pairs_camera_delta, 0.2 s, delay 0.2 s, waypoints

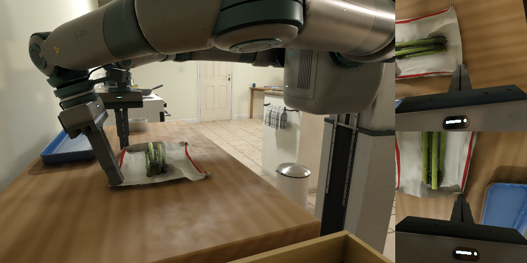R -227 43 730, 2 97 24, -97 7 -23, 2. L -170 97 489, 28 91 31, 22 25 -94, 1. Base. Camera 235, -2 -97 -24

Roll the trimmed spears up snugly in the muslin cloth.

R: position x=+0 y=+2 z=+0 rotation rx=-0.4 ry=-0.6 rz=-0.2 grip=+14 | L: position x=+0 y=+2 z=-1 rotation rx=-0.1 ry=+0.0 rz=+0.1 grip=+14
